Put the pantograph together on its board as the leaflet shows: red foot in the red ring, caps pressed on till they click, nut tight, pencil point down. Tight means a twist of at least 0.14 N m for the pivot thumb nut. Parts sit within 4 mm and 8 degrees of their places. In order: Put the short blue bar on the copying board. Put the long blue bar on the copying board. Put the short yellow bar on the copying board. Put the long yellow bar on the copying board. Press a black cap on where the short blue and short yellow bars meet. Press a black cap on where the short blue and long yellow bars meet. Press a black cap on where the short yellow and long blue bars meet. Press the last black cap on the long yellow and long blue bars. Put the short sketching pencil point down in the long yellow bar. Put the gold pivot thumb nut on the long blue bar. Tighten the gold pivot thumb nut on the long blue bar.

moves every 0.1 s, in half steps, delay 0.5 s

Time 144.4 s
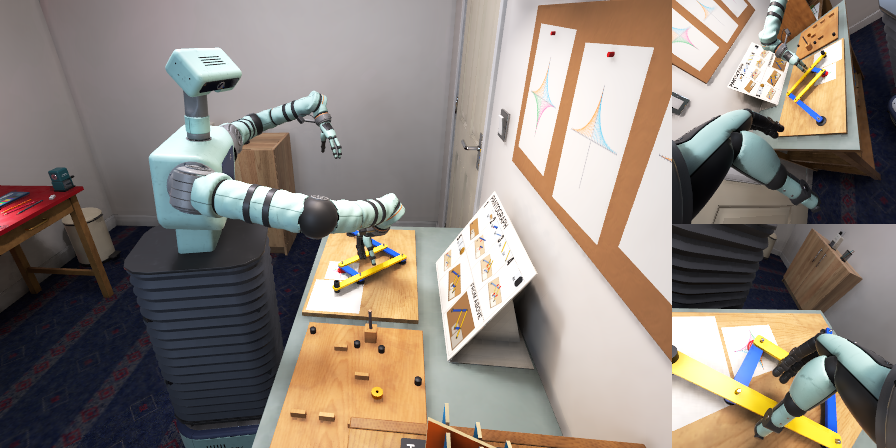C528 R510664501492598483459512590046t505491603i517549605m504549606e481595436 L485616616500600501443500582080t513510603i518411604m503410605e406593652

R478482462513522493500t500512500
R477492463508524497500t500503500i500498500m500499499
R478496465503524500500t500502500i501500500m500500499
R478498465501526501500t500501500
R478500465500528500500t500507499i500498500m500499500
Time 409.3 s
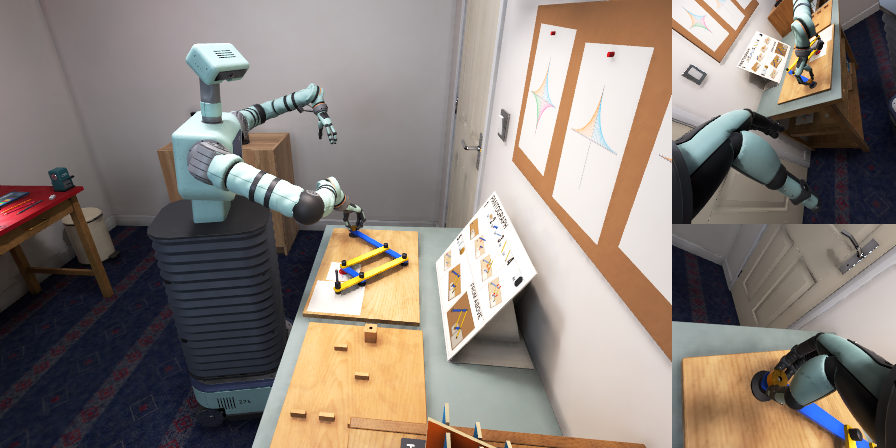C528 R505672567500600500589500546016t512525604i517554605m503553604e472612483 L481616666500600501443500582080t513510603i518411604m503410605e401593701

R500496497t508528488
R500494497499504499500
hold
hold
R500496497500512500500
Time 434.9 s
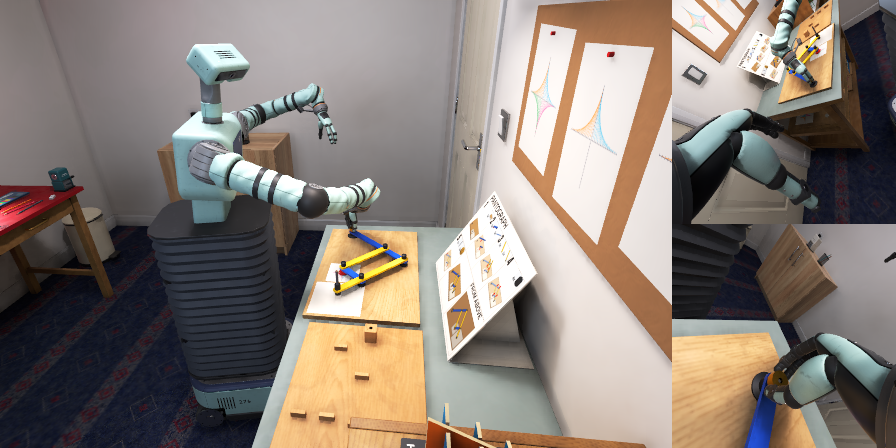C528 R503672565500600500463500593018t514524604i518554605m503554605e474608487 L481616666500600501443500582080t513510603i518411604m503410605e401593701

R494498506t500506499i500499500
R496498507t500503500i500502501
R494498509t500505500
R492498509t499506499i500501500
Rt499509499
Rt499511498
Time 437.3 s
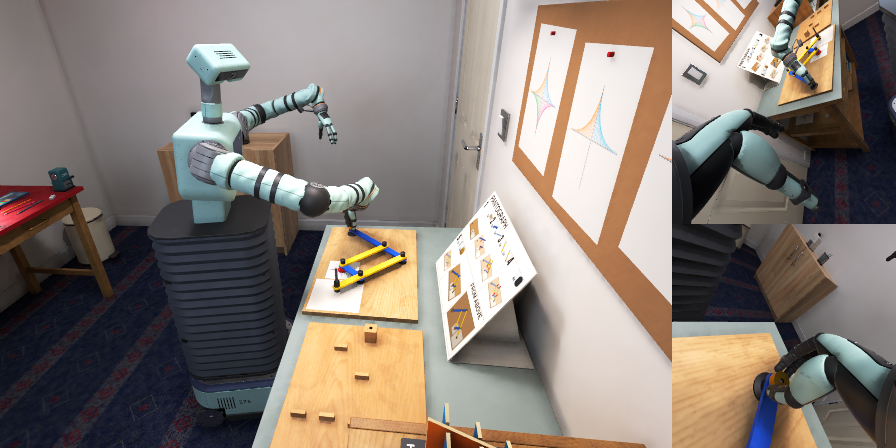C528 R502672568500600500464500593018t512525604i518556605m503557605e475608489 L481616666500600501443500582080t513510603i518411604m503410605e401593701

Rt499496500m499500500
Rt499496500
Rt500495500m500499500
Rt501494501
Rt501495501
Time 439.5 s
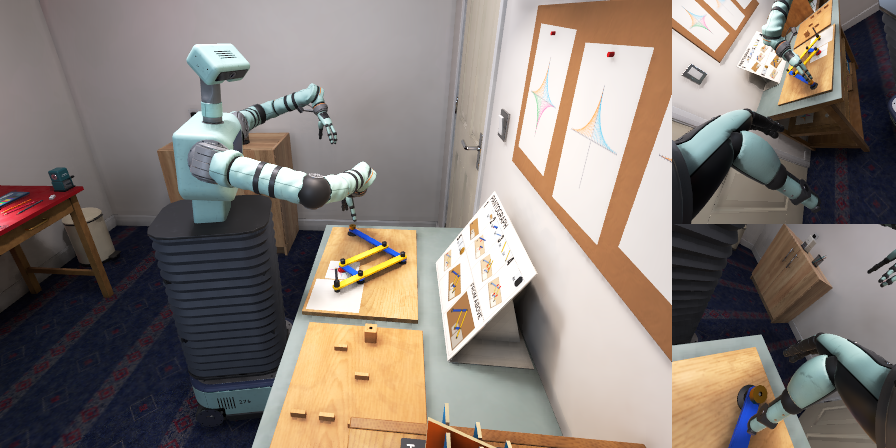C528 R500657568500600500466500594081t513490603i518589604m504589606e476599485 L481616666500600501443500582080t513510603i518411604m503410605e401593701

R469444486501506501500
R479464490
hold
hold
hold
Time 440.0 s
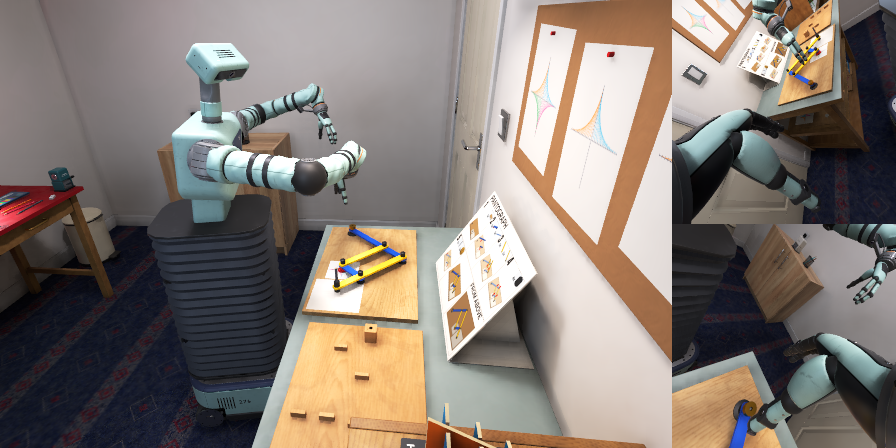C528 R494639565501600500472500596081t513490603i518589604m504589606e474587477 L481616666500600501443500582080t513510603i518411604m503410605e401593701

hold
hold
hold
hold
hold
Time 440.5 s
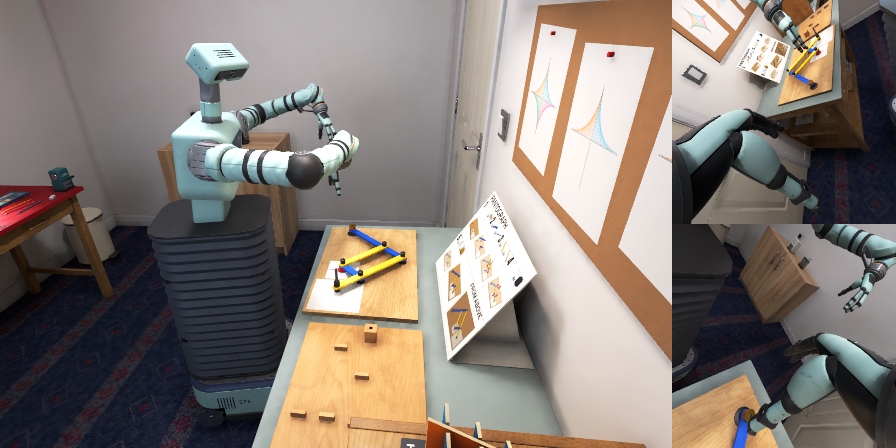C528 R489631564500600500475500597081t513490603i518589604m504589606e472582474 L481616666500600501443500582080t513510603i518411604m503410605e401593701

hold
hold
hold
hold
hold
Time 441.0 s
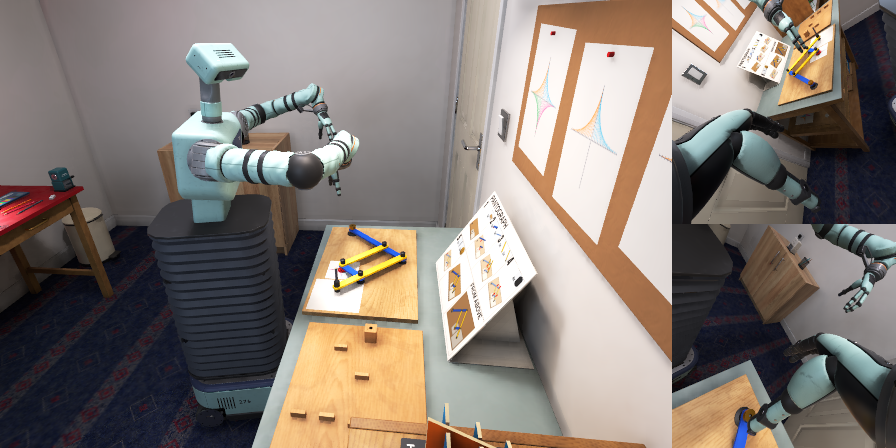C528 R489631564500600500475500597081t513490603i518589604m504589606e472582474 L481616666500600501443500582080t513510603i518411604m503410605e401593701

hold
hold
hold
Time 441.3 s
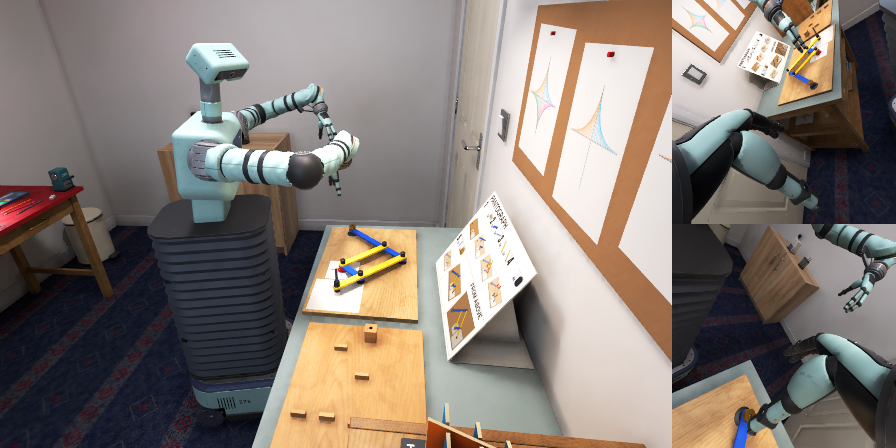C528 R489631564500600500475500597081t513490603i518589604m504589606e472582474 L481616666500600501443500582080t513510603i518411604m503410605e401593701

hold
hold
hold
hold
hold
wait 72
done
